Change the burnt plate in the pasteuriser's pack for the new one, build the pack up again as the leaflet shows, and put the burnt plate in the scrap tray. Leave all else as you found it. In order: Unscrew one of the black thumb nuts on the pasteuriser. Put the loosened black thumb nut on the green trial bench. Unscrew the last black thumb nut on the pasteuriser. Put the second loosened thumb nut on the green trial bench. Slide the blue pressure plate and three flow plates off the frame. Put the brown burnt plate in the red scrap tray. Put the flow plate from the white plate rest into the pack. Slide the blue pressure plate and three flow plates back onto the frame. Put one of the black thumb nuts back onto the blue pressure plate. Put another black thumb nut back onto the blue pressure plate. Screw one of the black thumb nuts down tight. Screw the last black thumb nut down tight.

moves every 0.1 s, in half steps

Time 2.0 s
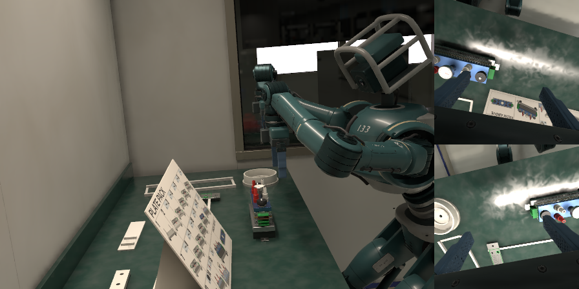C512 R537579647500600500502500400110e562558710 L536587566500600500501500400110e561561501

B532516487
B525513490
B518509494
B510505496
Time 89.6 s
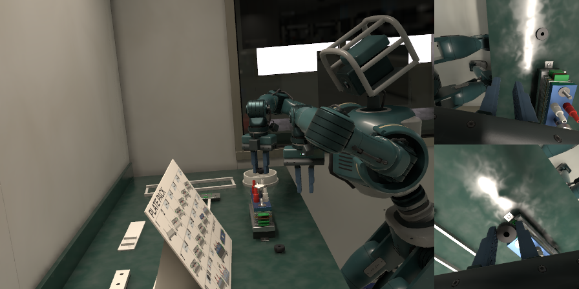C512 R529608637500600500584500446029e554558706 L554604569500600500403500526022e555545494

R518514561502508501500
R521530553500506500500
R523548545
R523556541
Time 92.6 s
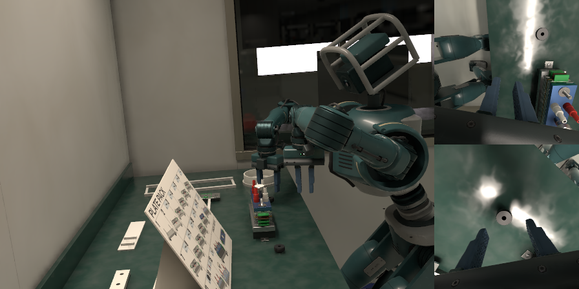C512 R536627651500600500573500431064e566569720 L554604569500600500403500526022e555544494

R492460487500538500500
R494458486500538500500
R493460483500538500500
R492470479500538500500
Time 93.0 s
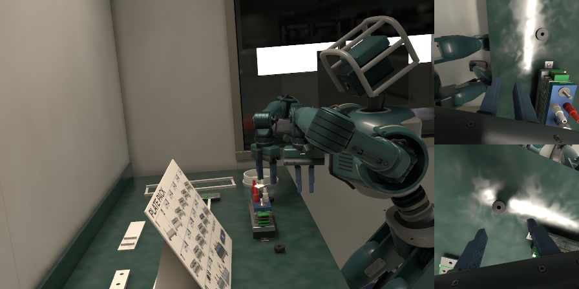C512 R534618648500600500550500413064e564564717 L554604569500600500403500526022e555546494

R493476477500538500500
R492478474500538500500
R492480474500536500500
R492480474500536500500e481476479
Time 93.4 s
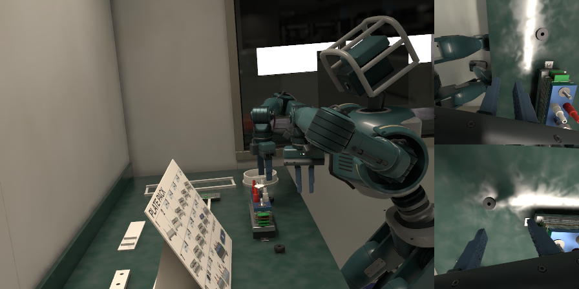C512 R533614643500600500526500403064e559561713 L554604569500600500403500526022e555546494

R492478472500536500500
R490478472500538500500
R492478472498538499500
R492476474498536499500
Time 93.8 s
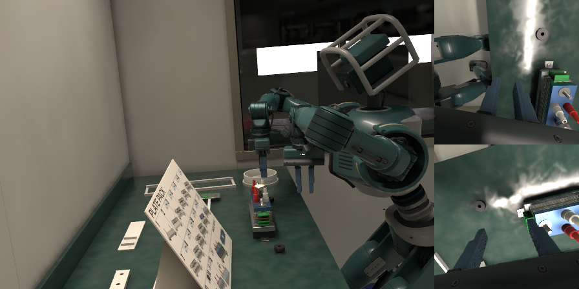C512 R531608637500600500494500400064e555556707 L554604569500600500403500526022e555545494

R492476474500536500500
R492476472500538500500
R492482472500536500500e490476474
R493490470500534500500
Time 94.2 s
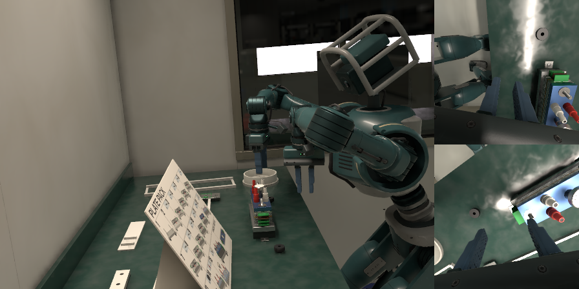C512 R529604631501600500466500406064e552551702 L554604569500600500403500526022e555545494

R493496468499534502500
R493498468499534502500
R493498470500532500500
R495498471500532500500
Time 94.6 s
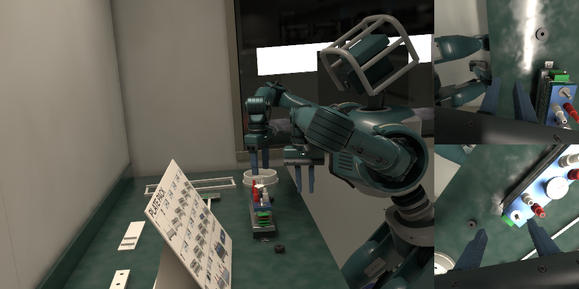C512 R528603625500600500445500416064e549548695 L554604569500600500403500526022e555545494

R495498471500534500500
R495496471500534500500
R495496471500532500500e494482473
R495498471500532500500
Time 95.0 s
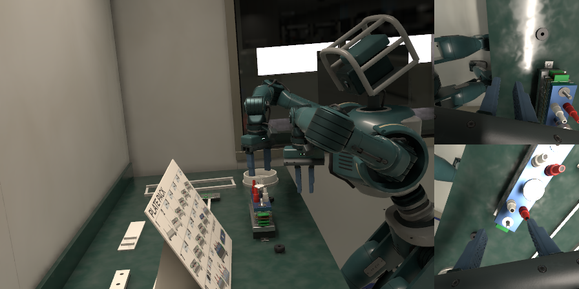C512 R527602617500600500424500435064e547545689 L554604569500600500403500526022e555545494

R495498469500532500500
R495498471500532500500
R495498471499532502500
R497498470499532502500
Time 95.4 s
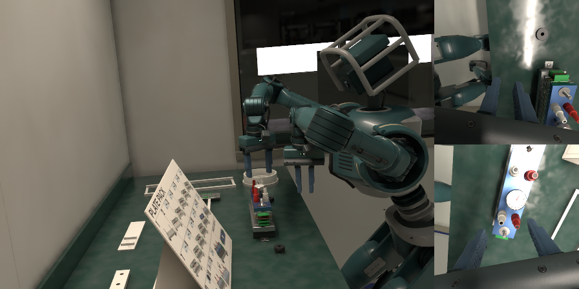C512 R526602611500600500411500454064e545543682 L554604569500600500403500526022e555545494

R495496469498534499500
R495496471498534499500
R495500475500530500500
R499510479500528500500
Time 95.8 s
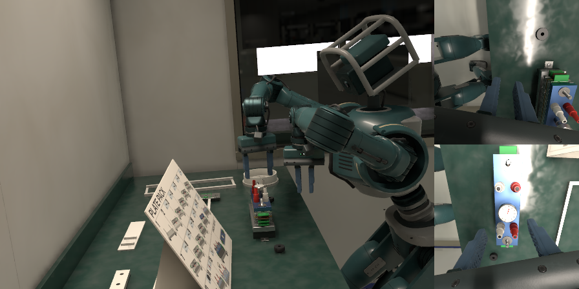C512 R525601604500600500402500480064e544541676 L554604569500600500403500526022e555545494

R500516481500528500500e498492480
R499516483500528500500
R500522487500520500500
R499540496
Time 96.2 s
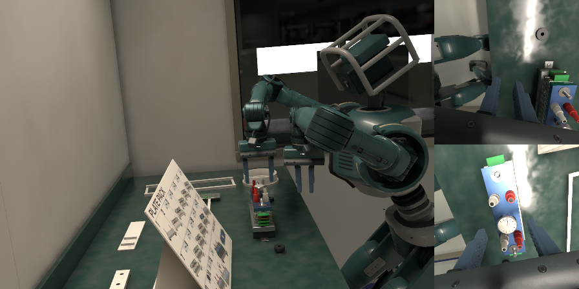C512 R525605601500600500400500500064e543540672 L554604569500600500403500526022e555545494

R500550500500502500500
R499552502
R499554502
R500552500
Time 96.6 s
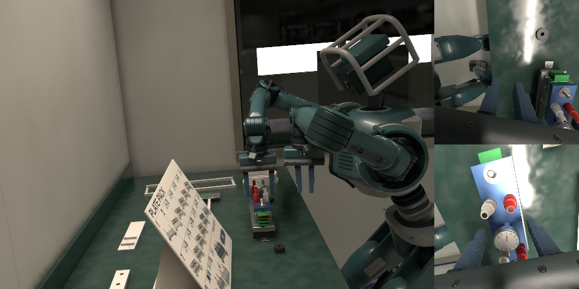C512 R524617601500600500400500501064e541545672 L554604569500600500403500526022e555545494

R500540500
R500518500
hold
hold
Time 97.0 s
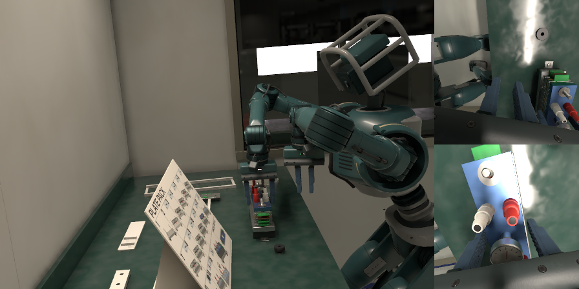C512 R524622601500600500400500500064e539547671 L554604569500600500403500526022e555545494

R500502500500500500491
R500506500
hold
hold
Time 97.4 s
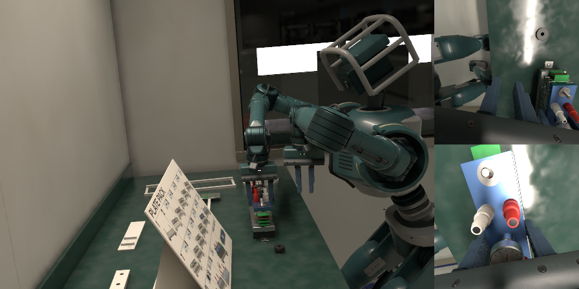C512 R524623601500600500400500500055e539548671 L554604569500600500403500526022e555545494

hold
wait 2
R499502497
R499504497
hold
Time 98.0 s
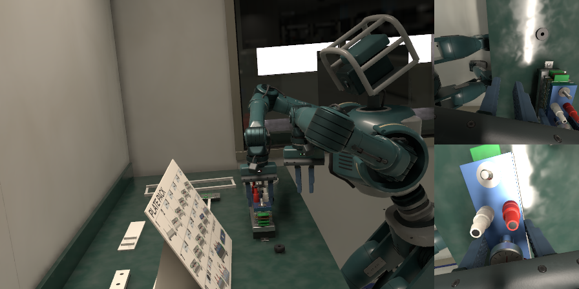C512 R524623600500600500400500500055e539548671 L554604569500600500403500526022e555545494

hold
R500500500499500502460
R500500500500500500460
R500500500500500500460
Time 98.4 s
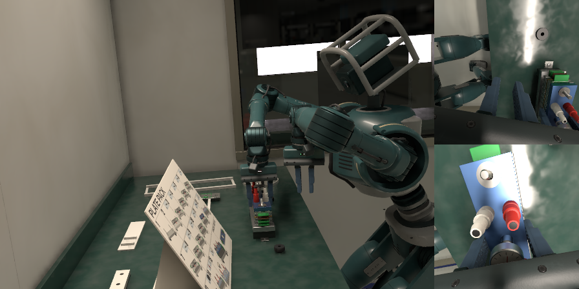C512 R524623600500600500400500501052e539548671 L554604569500600500403500526022e555545494

R500500500500500500490
R500500500500500500490
R500500500500500500490
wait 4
R500498500
R500494500
R500492500
R500490500
R498490499
hold
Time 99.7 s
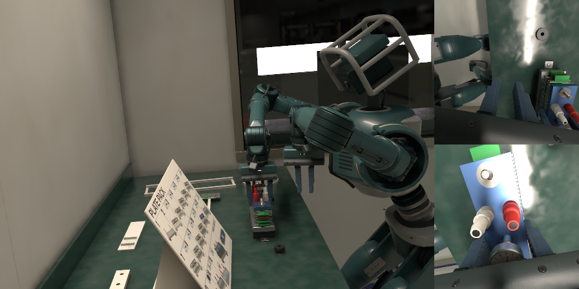C512 R524623600500600500400500501052e539548671 L554604569500600500403500526022e555545494

R500494500
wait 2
R500498500
R500500500
R500502500
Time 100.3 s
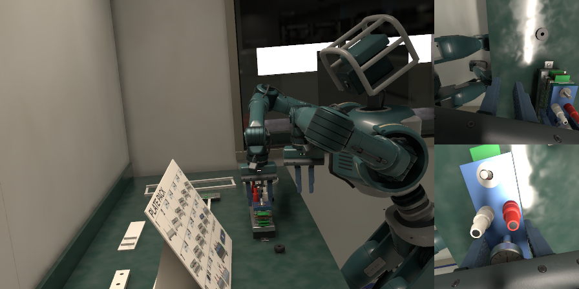C512 R524623600500600500400500501052e539548671 L554604569500600500403500526022e555545494

R503502499500500500515e503494497
R503500499500500500504
hold
hold
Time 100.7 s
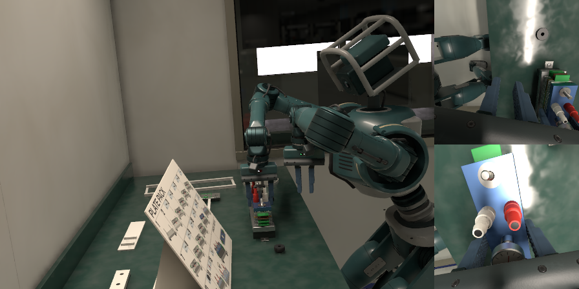C512 R524623600500600500400500501056e540547671 L554604569500600500403500526022e555545494

R501500498
hold
hold
R500500500500500500460
R500500500500500500460
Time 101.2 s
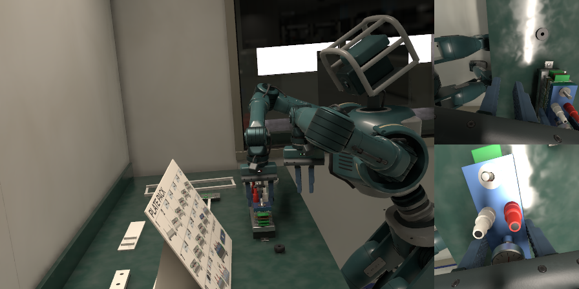C512 R524623600500600500400500501055e539547670 L554604569500600500403500526022e555545494

R500500500500500500460
R502500501500500500490
R500500500500500500490
R500500500500500500490
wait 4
R502496501
R501494503
R499490502
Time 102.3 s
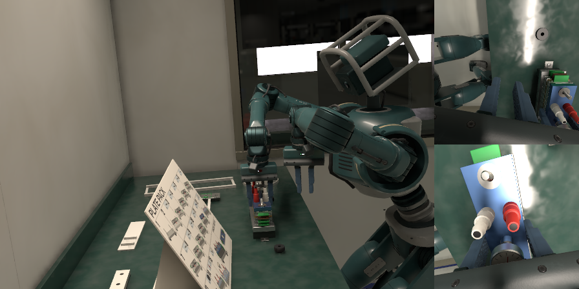C512 R524623600500600500400500501052e540547671 L554604569500600500403500526022e555545494

R500486500
hold
hold
hold
R500488500
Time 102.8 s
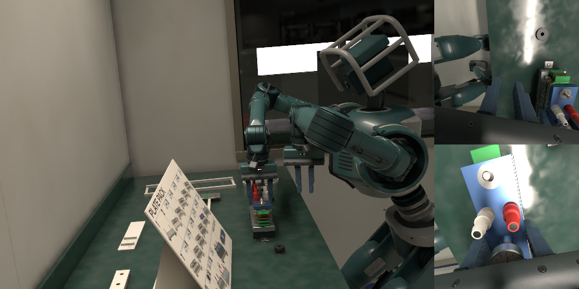C512 R524622600500600500400500501052e540547671 L554604569500600500403500526022e555545494

R500480500
R500470500
R502470501
R500474500
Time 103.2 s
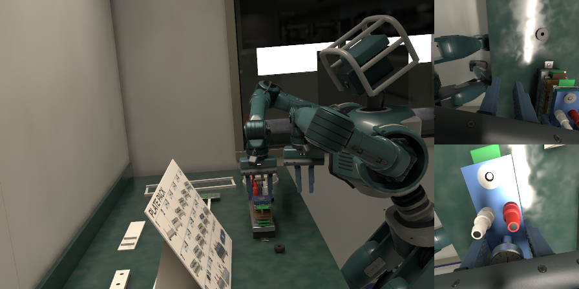C512 R524617600500600500400500501052e541545671 L554604569500600500403500526022e555545494

R500478500
R500478500
R500476500
R500474500
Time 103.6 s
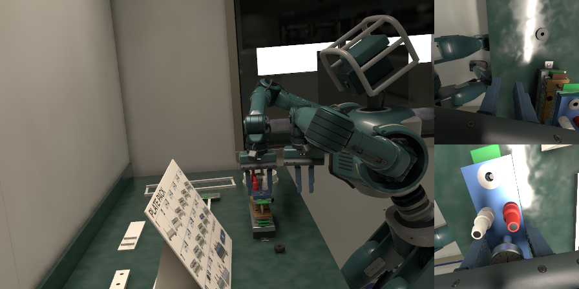C512 R524613600500600500400500501052e542543672 L554604569500600500403500526022e555545494

R500474500
R499476502
R499480502
R502480501
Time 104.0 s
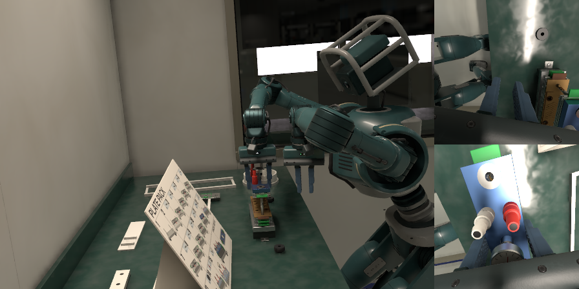C512 R524609600500600500400500501052e543542672 L554604569500600500403500526022e555545494

R503480499
hold
R500494500
hold
hold
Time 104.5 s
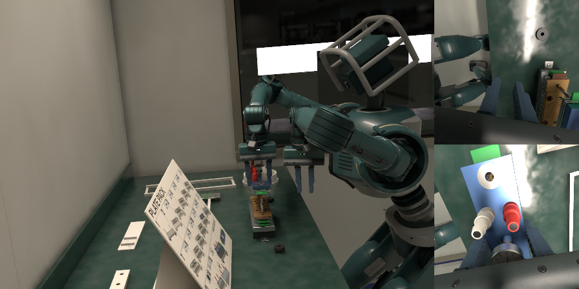C512 R524606600500600500400500501052e543541672 L554604569500600500403500526022e555545494

R492494504
R487494506
R483492507
R482492509
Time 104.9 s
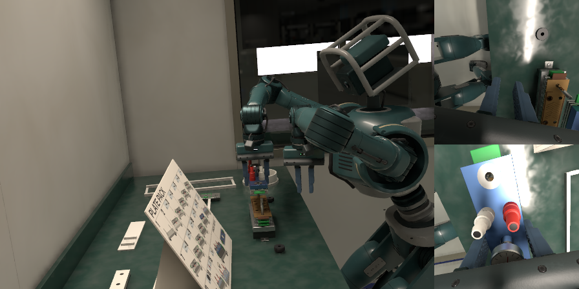C512 R522606601500600500400500501052e543541673 L554604569500600500403500526022e555545494

R474494515
R463498517
R458500518
R459500516e496506501
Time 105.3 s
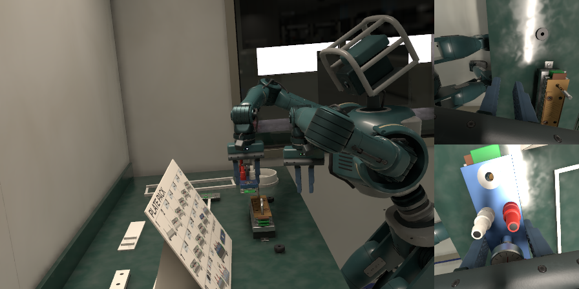C512 R515606605500600500400500501052e542544674 L554604569500600500403500526022e555545494

R459500516
R460502514
R463512511
R470524509
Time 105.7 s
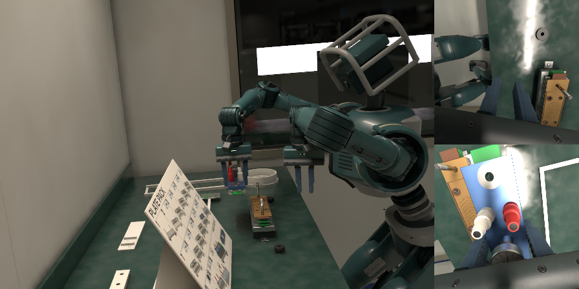C512 R506607608500600500400500501052e541546674 L554604569500600500403500526022e555545494

R474530508
R476532509
R485532508
R493534502
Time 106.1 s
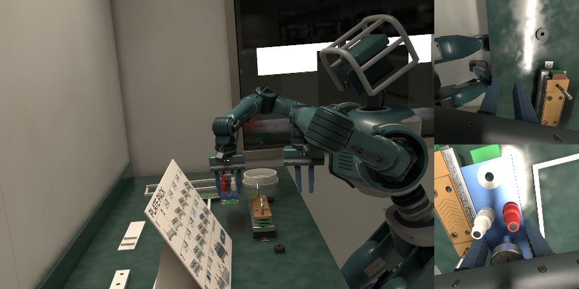C512 R501615610500600500400500501052e539551674 L554604569500600500403500526022e555545494

R497536503
R497538503e495514496
R497536501
R498534499
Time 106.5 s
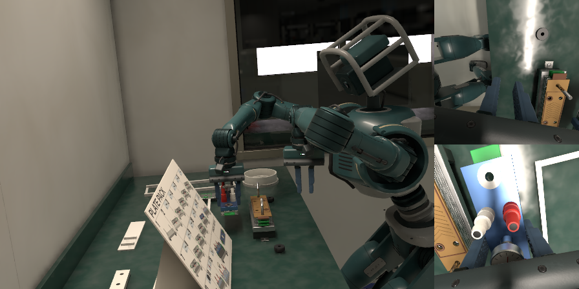C512 R500626610500600500400500501052e537555673 L554604569500600500403500526022e555545494

R500534500
R501536498
R502534501
R502530501
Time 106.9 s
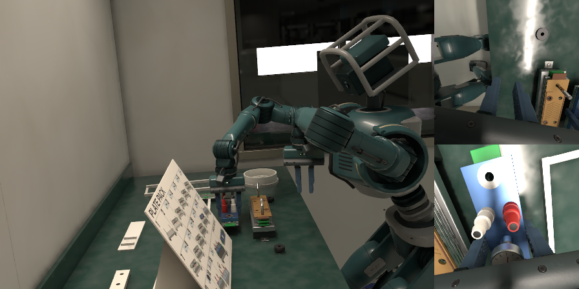C512 R500634610500600500400500501052e536559673 L554604569500600500403500526022e555545494

R502522501
R501510498
R501506498
R500506500
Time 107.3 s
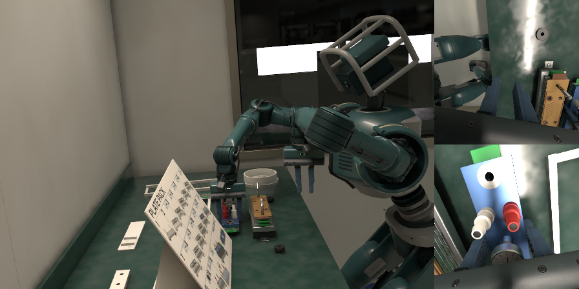C512 R500639610500600500400500501052e535561673 L554604569500600500403500526022e555545494

R500504500
R501500498
R501500498
R500500500
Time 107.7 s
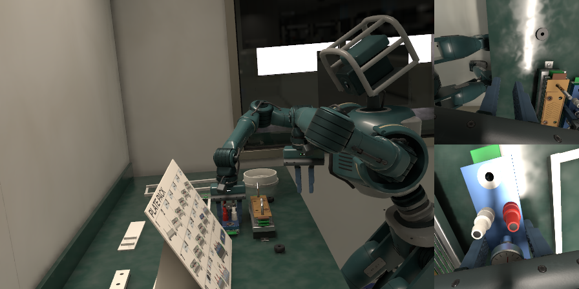C512 R500640610500600500400500501052e535562672 L554604569500600500403500526022e555545494

hold
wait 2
R501496503
R501500503500500500514
R500502500500500500512
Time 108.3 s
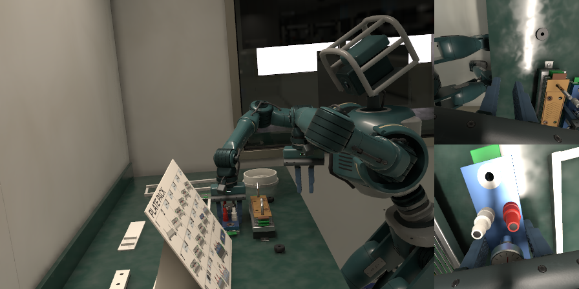C512 R500640610500600500400500501053e535562672 L554604569500600500403500526022e555545494

hold
R502502501
hold
hold
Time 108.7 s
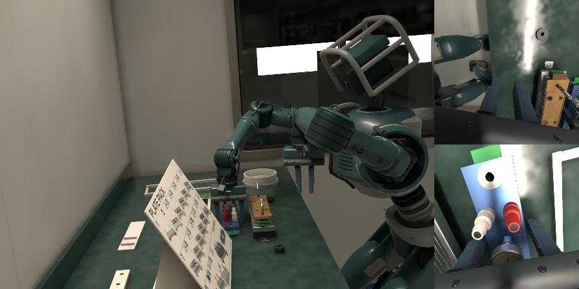C512 R500641610500600500400500501064e535563672 L554604569500600500403500526022e555545494

hold
hold
R498480499
R497460501
R499442502e510466503
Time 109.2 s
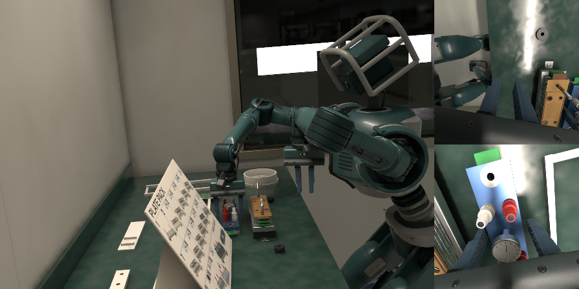C512 R499636610500600500400500501064e535561673 L554604569500600500403500526022e555545494

R502430501 L499500502500504500540
R503426499 L494500506500516500540
R500430500500502500506 L488500511500530500540
R494444511500516500500 L485500514500538500535
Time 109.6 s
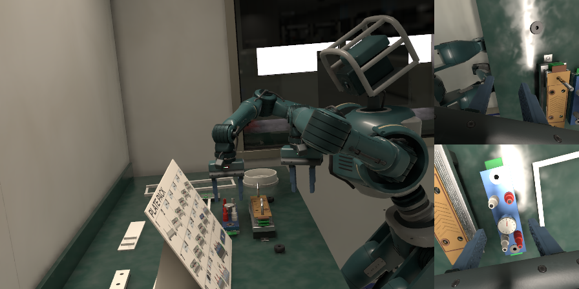C512 R500619611499600500400499503070e538553674 L552604571500600500409500541045e553546495

R493462521501530498500 L487500515500538500500
R492472525500536500500 L486500517500538500500
R492472525500538500500 L487500515500538500500
R491470527500538500500 L487500515500536500500
